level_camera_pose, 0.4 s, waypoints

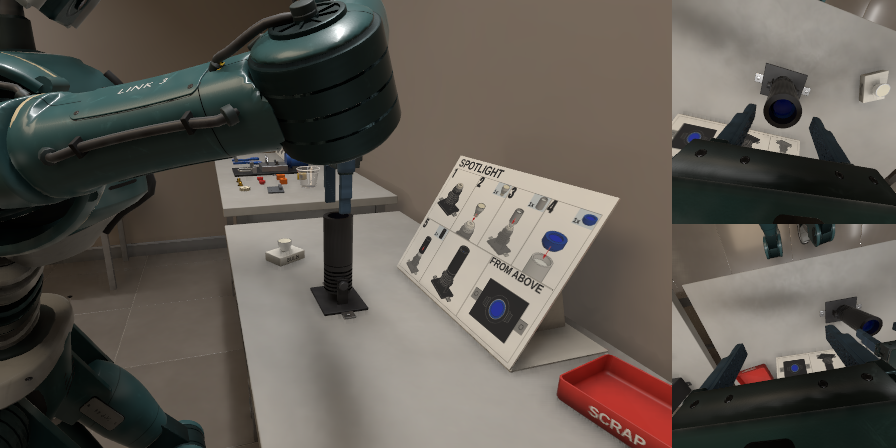R -8 88 577, 0 100 0, -33 0 94, 110. L 2 211 809, 0 100 0, -33 0 95, 75. Base. Camera 419, 0 30 95, 100 0 0
R498522394500600500467500594110 L501553452500600500467500595075 B500500500

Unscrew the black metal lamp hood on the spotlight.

L501568452500600500467500595070
